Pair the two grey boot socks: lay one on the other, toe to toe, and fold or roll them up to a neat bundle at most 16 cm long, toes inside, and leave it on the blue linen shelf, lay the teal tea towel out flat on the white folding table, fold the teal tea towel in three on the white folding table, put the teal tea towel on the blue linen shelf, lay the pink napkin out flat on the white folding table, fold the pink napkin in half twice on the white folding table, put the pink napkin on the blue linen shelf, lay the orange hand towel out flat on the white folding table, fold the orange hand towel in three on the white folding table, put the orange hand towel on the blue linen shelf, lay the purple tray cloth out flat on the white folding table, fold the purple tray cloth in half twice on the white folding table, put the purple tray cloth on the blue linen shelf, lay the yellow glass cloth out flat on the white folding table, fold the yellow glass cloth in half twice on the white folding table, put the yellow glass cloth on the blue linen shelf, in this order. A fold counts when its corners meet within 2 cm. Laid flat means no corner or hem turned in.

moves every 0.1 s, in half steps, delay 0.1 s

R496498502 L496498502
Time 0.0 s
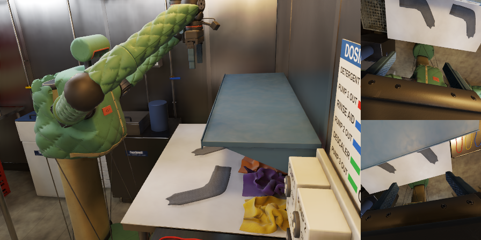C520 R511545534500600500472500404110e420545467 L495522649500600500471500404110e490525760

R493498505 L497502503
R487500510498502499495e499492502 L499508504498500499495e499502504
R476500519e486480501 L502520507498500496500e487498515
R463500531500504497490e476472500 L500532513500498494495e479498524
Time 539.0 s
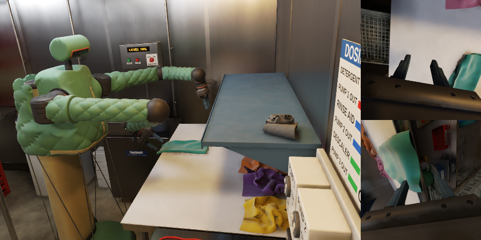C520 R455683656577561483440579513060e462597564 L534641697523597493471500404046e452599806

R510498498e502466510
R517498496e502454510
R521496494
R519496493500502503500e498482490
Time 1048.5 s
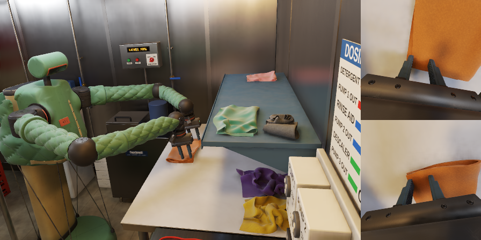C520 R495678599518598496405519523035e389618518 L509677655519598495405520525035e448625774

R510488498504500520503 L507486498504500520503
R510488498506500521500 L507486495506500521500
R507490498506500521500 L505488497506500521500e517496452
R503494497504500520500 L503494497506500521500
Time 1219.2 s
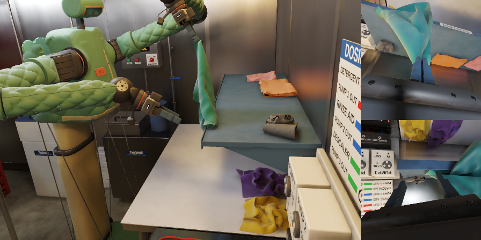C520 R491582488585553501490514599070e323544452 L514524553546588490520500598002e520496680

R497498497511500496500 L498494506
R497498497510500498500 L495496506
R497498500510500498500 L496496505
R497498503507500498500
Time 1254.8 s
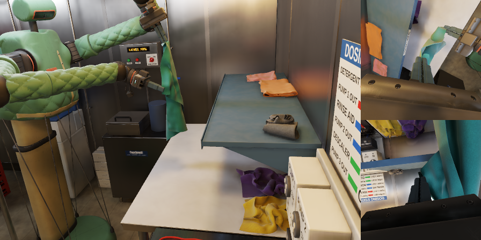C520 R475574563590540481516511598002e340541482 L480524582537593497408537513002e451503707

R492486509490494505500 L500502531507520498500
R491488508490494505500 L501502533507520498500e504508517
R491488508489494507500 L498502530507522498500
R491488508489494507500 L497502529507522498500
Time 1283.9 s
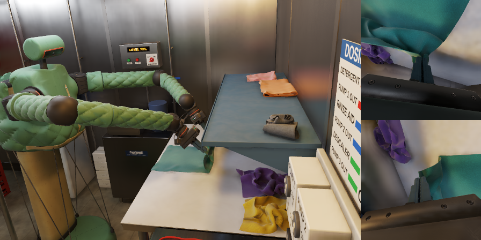C520 R517656572571569487432572513002e380571511 L528656624552581472530514594002e453598758

R471534507e507524504 L471532504502500513500
R472534505 L472534505504500511500
R475532505 L474534506502500510500
R475534505 L476532506501500508500
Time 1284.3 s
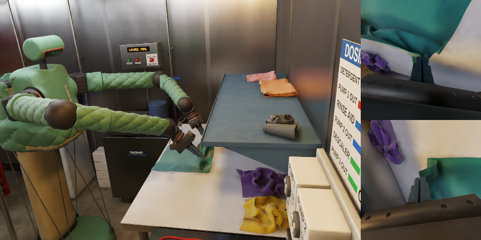C520 R512663573571569487432572513002e379575509 L522663625546585474528514595002e452601758

R476536503 L480532504502502507500
R477534502 L482530503502502507500
R480530502 L482526503500500506500
R485522503e511518509 L485520503502500504500e502512486
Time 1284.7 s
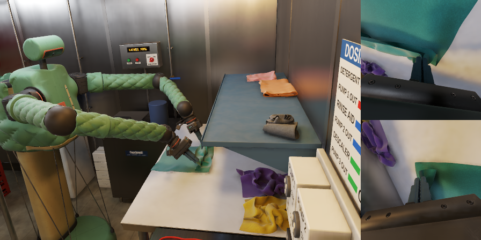C520 R507671574571569487432572513002e378580508 L518671626540588474528515595002e452604759

R489512501 L490514502
R494502500 L494504500
L496502502
hold
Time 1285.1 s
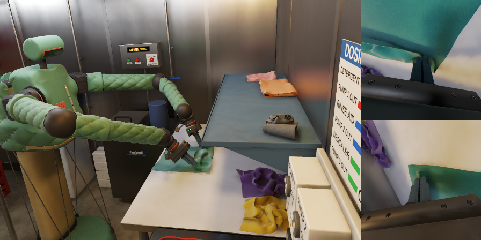C520 R505675574571569487432572513002e378582507 L516674627539589475528515595002e452605759

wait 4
R499496502
hold
hold
hold
R500496500500500500514 L497496500500500500515
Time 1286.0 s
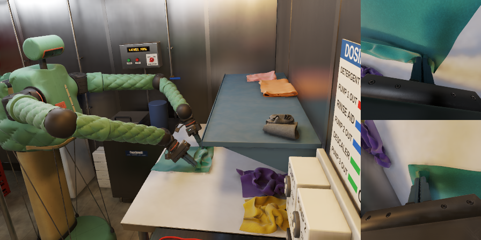C520 R505675574571569487432572513002e378582507 L516674627539589475528515595002e452605759

R504494498500500500519 L497496500500500500523
R507492498
R507492498500500500507 L497498500500500500510
R506494500
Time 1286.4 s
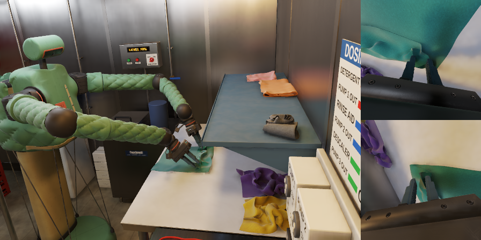C520 R507674574571569487432572513028e379581508 L516674627539589475528515595034e452605759

R503494500 L497496500
R493494502 L497492500
R483496504 L496486502500500500503
R475496505 L496478502
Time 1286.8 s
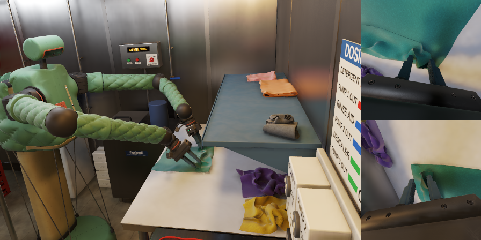C520 R507673574571569487432572513028e379581508 L516674627538589475528515595038e452605759

R468496507 L496472502
R466498506 L493470502
R469500505500500500505e500504500 L492468501500498500505
R476496503 L489468501497496500500
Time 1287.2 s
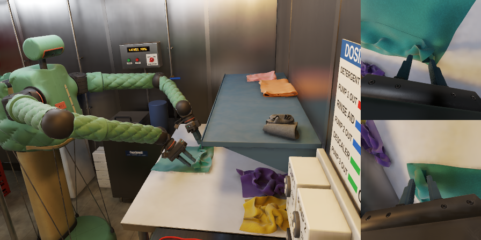C520 R501673575571569487432572513028e376582506 L515669628539589475527515595043e452603760

R483490504 L486468501496494502504
R487482502 L483468504493490502500
R487474502500500500505 L479468509490486502504e499496504
R489468501 L474468515490482502500
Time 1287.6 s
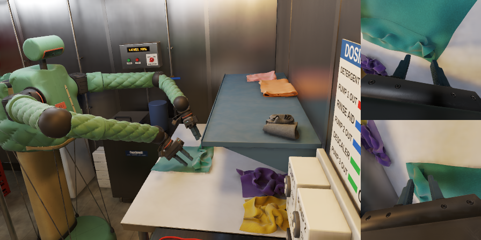C520 R498671576571569487432572513038e375580504 L512662628539588474521519596051e451602762

R490466499500500500505 L473466516487478502505
R490468499 L473470514487476502500
R489472501500500500505 L474474515487476502504
R487478502 L474482512487478502500
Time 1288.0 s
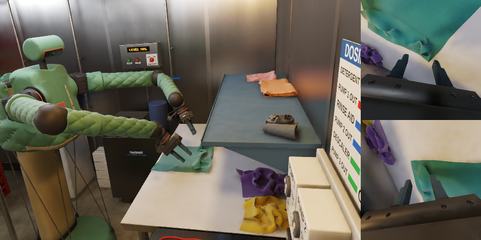C520 R496665576571569487432572513048e372576503 L507656631542586472505528596060e449600768

R486480504500500500505 L472490511489478501505
R483484504e505492504 L472494511489478501500
R478490505500500503507 L471496512490478502505
R472494505 L466498513490476502500
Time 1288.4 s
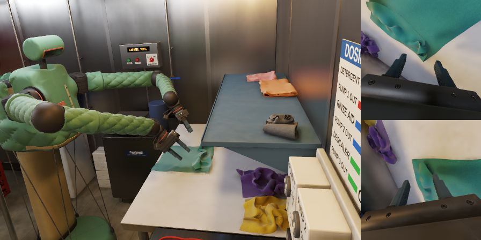C520 R493661576571570487432572513060e371574502 L502654634546584472488537592070e448602772

R468498507500500503507 L464504514490476505506
R464496506 L464502517489474507500
R461494503500500503507 L463500519488474505506
R456496505502500504500 L460500519488474505500
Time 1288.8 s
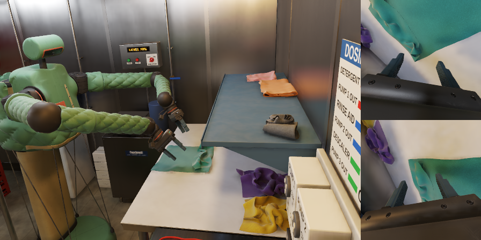C520 R486661578569571487430570513074e368573500 L494655637548584474470543585082e446604775

R457496508502500504508e494496498 L462500517486474507506
R454498508500500506500 L462498517485472505500e494518510
R454498508500500506507 L462500517485472505506
R454496508500500506500 L460500516485472505500
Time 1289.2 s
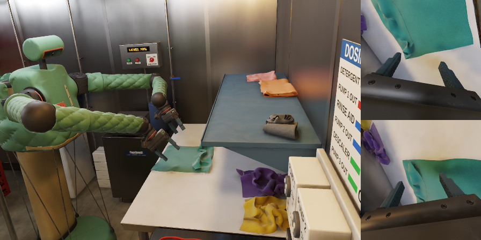C520 R477661579567573488428568513089e364571498 L486655641550583475452550572094e444608779

R454498508500500506507 L459502515485472505505
R456498505502500504500 L461502514485474503500
R456498505502500504506e492498494 L463504513485474503504
R458496506500500506500 L467506511486476501500
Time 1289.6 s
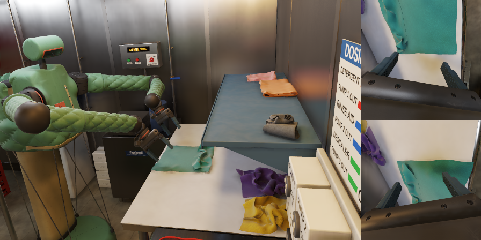C520 R467661580564576488425565514102e361571495 L478657644552582476437556554103e441612783

R461496506500500506504 L467508511489478501504
R466500506 L470508511489480501500
R472496502500500503503 L474506509489480501500
R473496504502500504500 L478506510492482501500
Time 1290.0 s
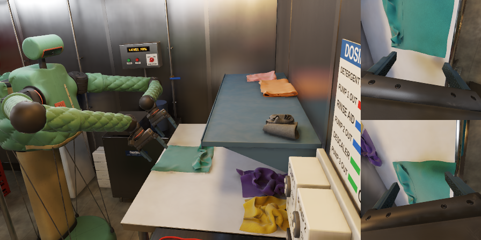C520 R460661582562578489423563514109e358570493 L472658647555580477429560537107e439616785

R476496506 L482506509493484499503
R482496506 L486506504496488499500
R485496505499500502500e506496505 L489508501497490500500
R489504504 L493512502498492499500
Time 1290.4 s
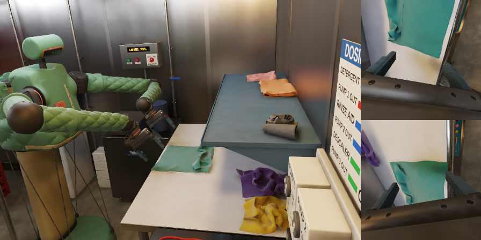C520 R455660583560579489422561515109e356570492 L468660648558579479426561526110e438620785

R492514503 L496520502500494500500
R493528502 L496530499500494500500e502514488
R493540499 L494540498500496500500
R493546499 L496544499500496500500
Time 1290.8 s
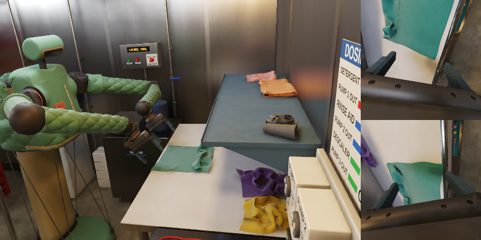C520 R454665583560579489422561514109e357571492 L468666648559579482425562522110e438623784

R493548502e516534506 L496548499500496500500
R493546505 L497546500500496500500
R495544506 L500540500
R497530503 L498528499500498500500
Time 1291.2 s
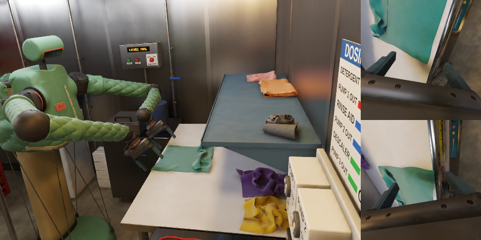C520 R453676583560579489422561514109e359578493 L468677648559579484424562520110e437629783

R496522502e512516505 L496520499
R496508499 L497508500
hold
L497498500
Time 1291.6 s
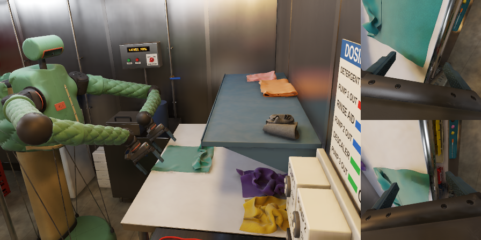C520 R453680584560579489422561514109e360581493 L468681648559579484424561520110e437631782

hold
R500498500
R498502499 L500502500
R497508500 L498508499
R497516500 L496516499
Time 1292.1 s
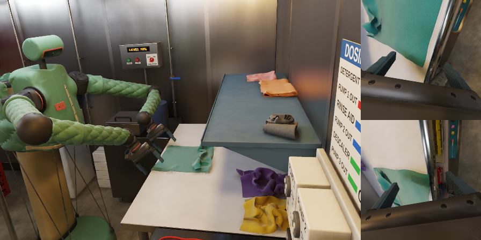C520 R453681583560579489422561514109e360581493 L468681647559579484424561519110e437631782

R497520500 L496520499
R497522500501500498500 L498522499e502508491
R497522500e510516506 L498522499
R498518499 L498516499
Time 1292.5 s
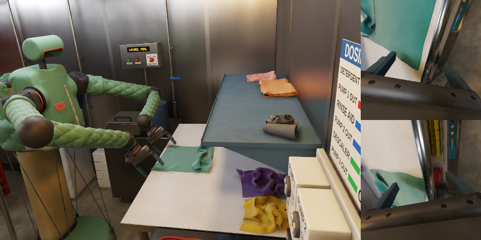C520 R453685583560579489422561515109e361585493 L467686647559579484423561520110e436633781

R497510500 L497510500
R497506500
hold
L499496502
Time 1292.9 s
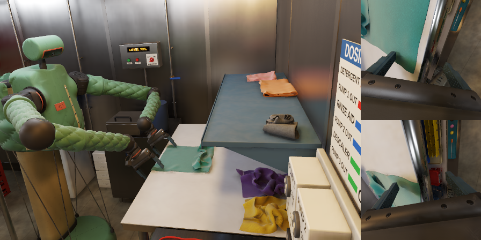C520 R453689583560579489422561515109e361586494 L467689647559579484423561520110e436634781

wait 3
L497498500
R497498500 L497500500
R497500500
L499500502
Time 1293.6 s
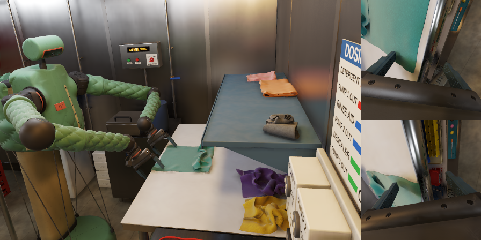C520 R453688583560579489422561515109e361586494 L467689647559579484424561520110e436634781

R499500502 L499500502
R499500502 L497500500
R499500502 L498500499
R497500500 L498500499
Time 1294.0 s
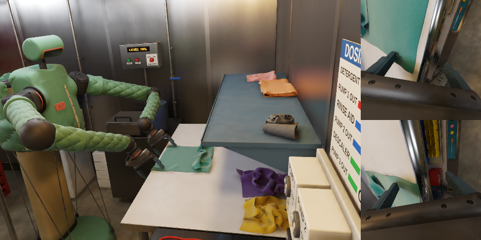C520 R453689583560579489422561515109e362587494 L467689647559579484424561520110e436634781

R497502500 L497502500
L496502502
R494500500 L493500502
R493500502 L489500504
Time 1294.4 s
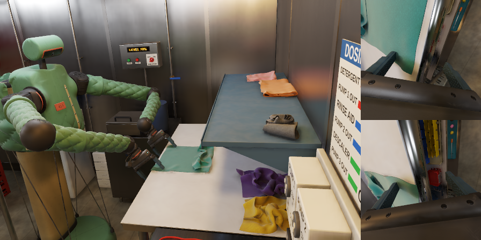C520 R453690583560579489422561515109e362587494 L467690647559579484424562519110e436635781

R492500503 L486500504
R489502504 L485500505
R487502502 L483500504
R487500502 L480502504
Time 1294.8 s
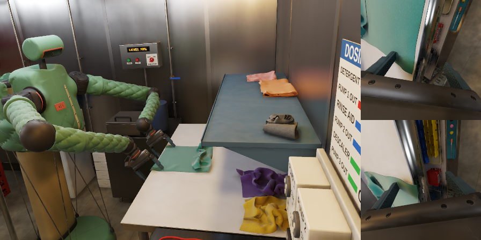C520 R451690584561579489423562515109e361588494 L465690648560579484424562519110e435635782

R487500502 L480500504
R487500502 L480500504
R487502502 L482500503
R489502504 L482500503
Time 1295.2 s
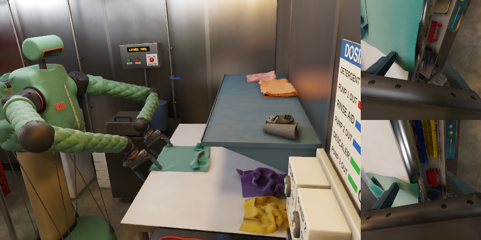C520 R449690584561579489423562514109e361589493 L462690649560578484424562519110e435636783

R489500504 L483500504
R490500502 L486500504502500501500
R490500502 L489500504
L490500502
